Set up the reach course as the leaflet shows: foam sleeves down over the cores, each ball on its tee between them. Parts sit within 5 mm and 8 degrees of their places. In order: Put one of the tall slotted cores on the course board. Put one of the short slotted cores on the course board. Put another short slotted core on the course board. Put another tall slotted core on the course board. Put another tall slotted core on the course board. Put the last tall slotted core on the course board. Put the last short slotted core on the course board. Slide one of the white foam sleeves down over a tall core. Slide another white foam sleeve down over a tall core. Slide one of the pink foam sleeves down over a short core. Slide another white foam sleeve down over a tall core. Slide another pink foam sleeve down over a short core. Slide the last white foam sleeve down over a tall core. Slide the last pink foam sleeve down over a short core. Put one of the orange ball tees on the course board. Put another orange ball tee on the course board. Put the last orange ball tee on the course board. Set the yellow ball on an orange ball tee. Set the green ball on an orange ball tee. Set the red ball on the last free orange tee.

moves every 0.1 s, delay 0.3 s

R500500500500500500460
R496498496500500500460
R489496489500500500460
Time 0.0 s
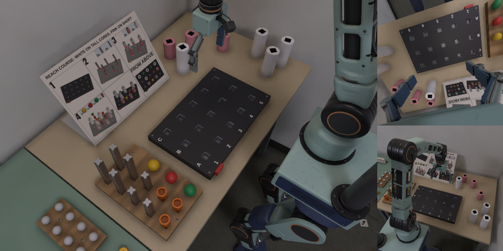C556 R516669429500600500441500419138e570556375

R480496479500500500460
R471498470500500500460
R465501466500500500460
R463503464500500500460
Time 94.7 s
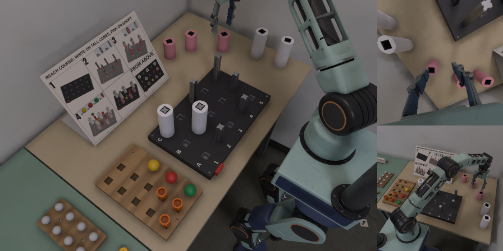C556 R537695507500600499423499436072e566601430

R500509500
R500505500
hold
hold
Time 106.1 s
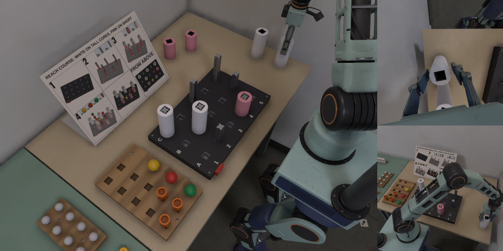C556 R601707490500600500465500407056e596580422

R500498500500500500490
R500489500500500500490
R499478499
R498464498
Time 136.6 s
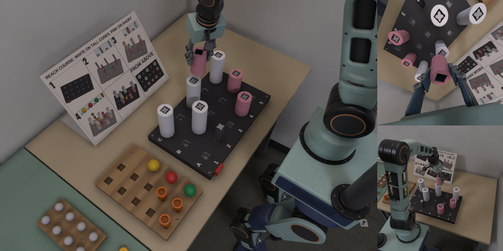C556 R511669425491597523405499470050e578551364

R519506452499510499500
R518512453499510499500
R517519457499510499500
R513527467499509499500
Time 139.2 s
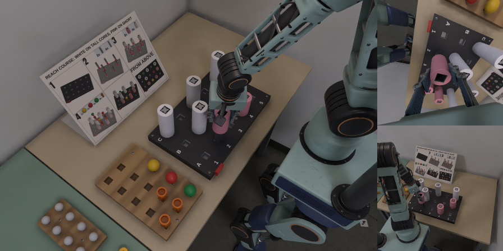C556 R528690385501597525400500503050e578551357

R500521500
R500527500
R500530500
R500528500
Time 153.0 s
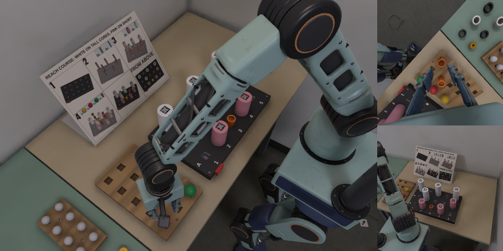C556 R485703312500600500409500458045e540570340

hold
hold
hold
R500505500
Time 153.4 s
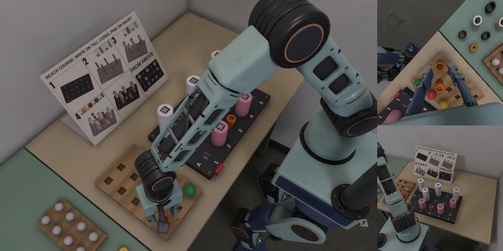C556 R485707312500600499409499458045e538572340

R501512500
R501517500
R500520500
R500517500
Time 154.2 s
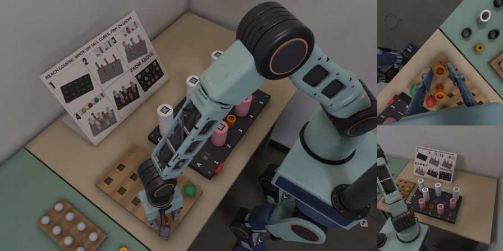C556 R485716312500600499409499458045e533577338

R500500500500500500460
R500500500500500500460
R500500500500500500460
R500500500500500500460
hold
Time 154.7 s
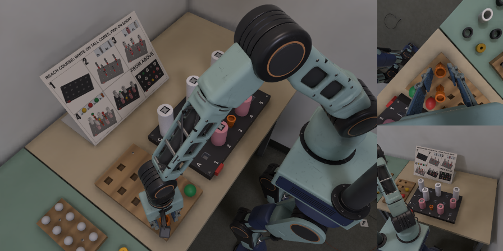C556 R485717312500600499409500458044e533577338

hold
R500498500
R500489500
R500477500
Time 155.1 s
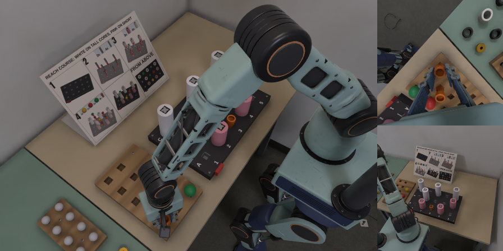C556 R485717312500600499409500458030e533577338

R502462503
R504453508
R507452517
R511456526
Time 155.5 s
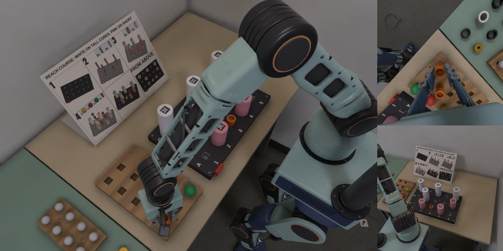C556 R485710312500600499409499458030e538572340

R514463534
R516469539
R518474543
R519478545
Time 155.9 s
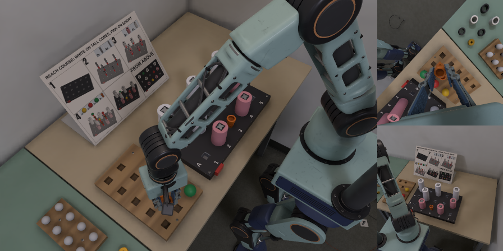C556 R489689321499600499409499458030e553560348

R519482546
R520484548
R520487548
R520490548
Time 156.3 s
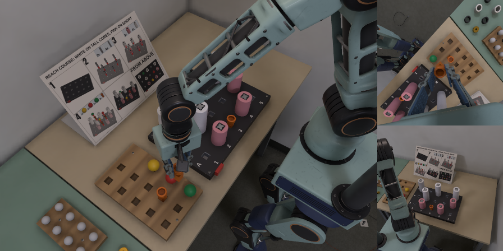C556 R497678340499600499409499458030e568553354

R520492549
R520494550
R521497550
R520499549
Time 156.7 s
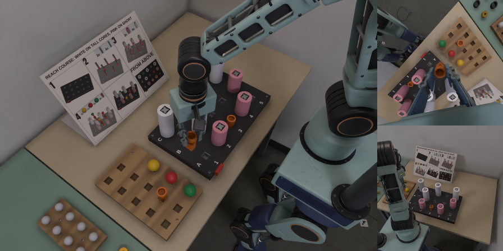C556 R506673361499600499409499458030e578551357

R520501550
R520503550
R520506549
R520509549
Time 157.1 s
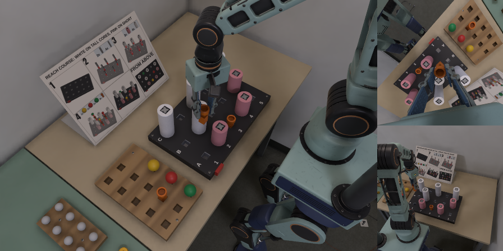C556 R515671383499600499409499458030e583550360

R519513547
R519517547
R518522545
R517527542
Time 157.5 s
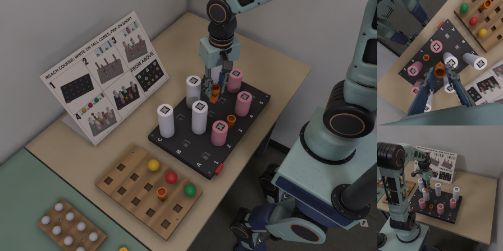C556 R524675405499600499409499458030e580551366

R514535534
R511542527
R506543516e481517530
R502541506e483517526
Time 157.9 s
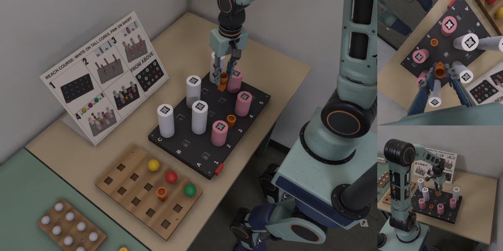C556 R532686424500600499409499458030e571556378

R500531501e486513518
R499520499501500500500e490509510
R499510499
hold
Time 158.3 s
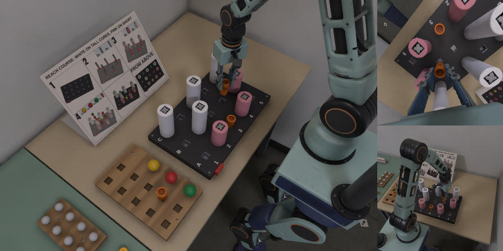C556 R534704430500600499409500458030e563563389

hold
R500500500
hold
hold
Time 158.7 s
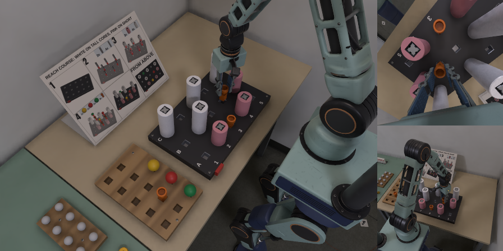C556 R534708430500600500409500458030e562564391

hold
R500502500
R500504500
R500505500
R500505499
R500506499
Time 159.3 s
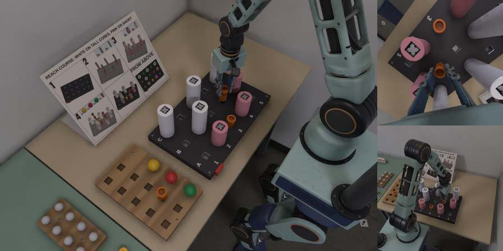C556 R534709430500600500409500458030e562565391

R500506500
R500505501
R500505500
R500506500
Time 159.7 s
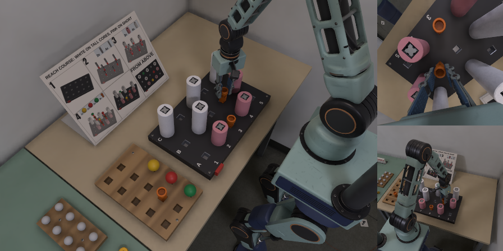C556 R534711430500600500409500458030e560566393

R500506500
R500505500
R500505500
R500505500
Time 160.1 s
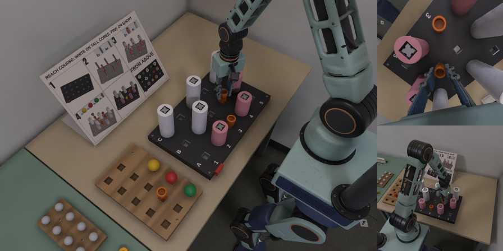C556 R534714430500600500409500458030e559567394

R500505500
R500504500
hold
hold
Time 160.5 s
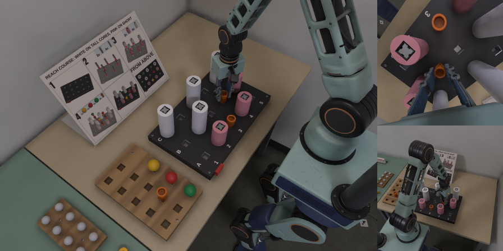C556 R534716430500600500409500458030e558569396

R500501500500500500514
R500501500500500500512
hold
hold
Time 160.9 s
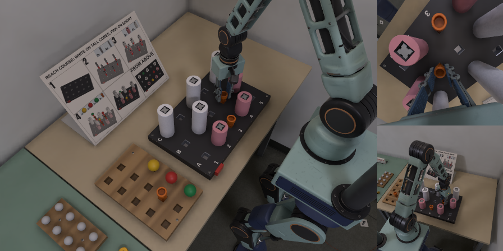C556 R534716430500600500409500458032e558569396

R500497500
R500487500
R500475499
R500462499
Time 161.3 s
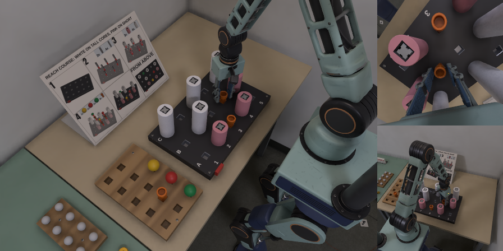C556 R534716430500600500409500458042e558569396

R498453496
R493453488
R488456479
R484465469
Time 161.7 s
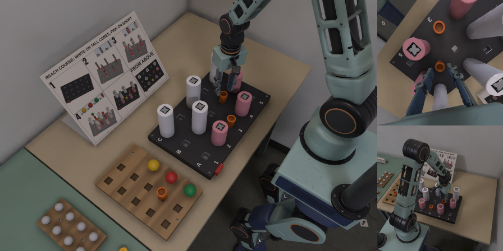C556 R534701429500600500409500458042e566560386

R480473462499500500503
R477480457
R476486456
R475492454
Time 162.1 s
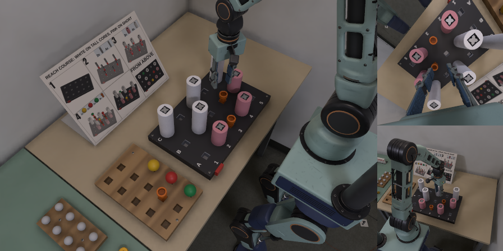C556 R527684417499600500409500458043e573554372

R475496454
R475498453
R475500455
R475503455
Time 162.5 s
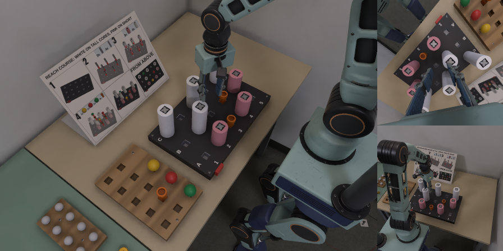C556 R516680396500600500409500458045e575552365

R474506454
R475508454
R476509455
R476511455
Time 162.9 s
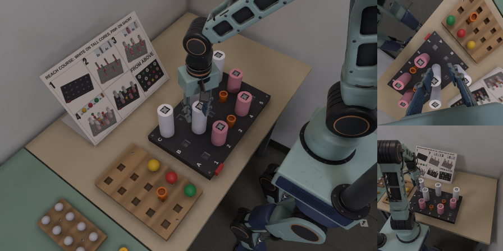C556 R505681376500600500409500458045e570553361

R476513456
R476515456
R477517457
R478521459
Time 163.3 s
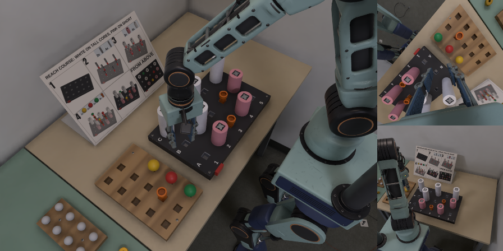C556 R494686356500600500409500458045e559557357

R479525462
R483529470
R489529480
R495523491
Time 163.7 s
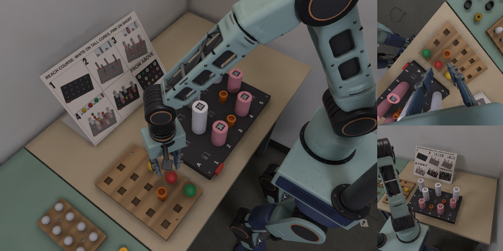C556 R484695338500600500409500458045e546564350

R499515499
R500508501
R500504501
hold
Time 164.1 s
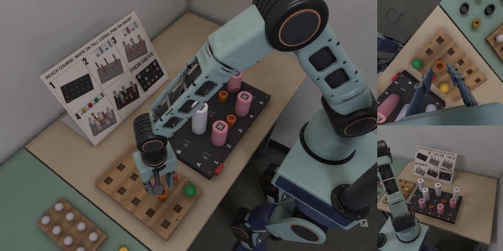C556 R481706332500600500409500458045e539570347

hold
R501505499
R501511499
R500517500
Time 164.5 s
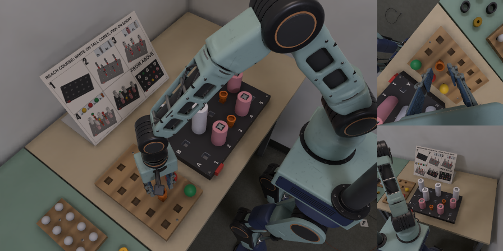C556 R481707333500600499409499458045e538571347

R500520500
R500518500
R500513500
R500506500
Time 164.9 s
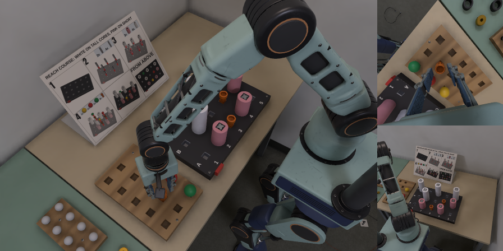C556 R481714332500600499409500458045e534574346

R500502499
hold
R500500500500500500460
R500500500500500500460
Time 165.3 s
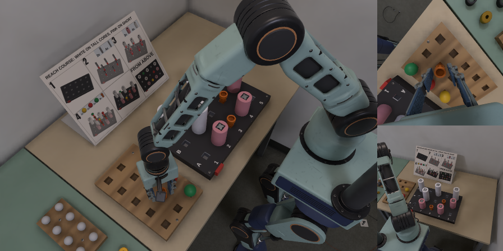C556 R481717332500600499409499458045e533576346

R500500500500500500460
R500500500500500500462
hold
hold
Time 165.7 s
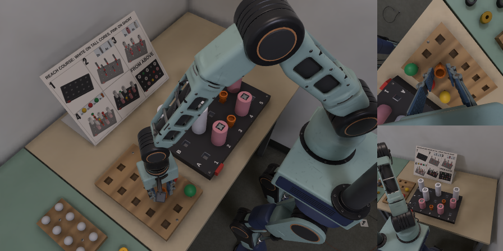C556 R481717332500600499409499458031e533576346

R500494500
R500484500
R501471502
R501458505
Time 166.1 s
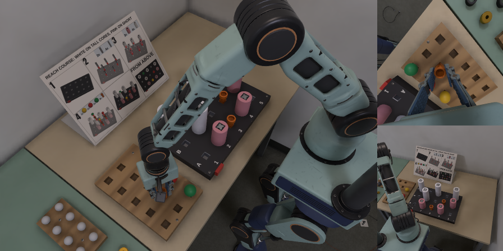C556 R481716332500600499409499458030e533576346

R502453512
R504455522
R505461531
R505465537
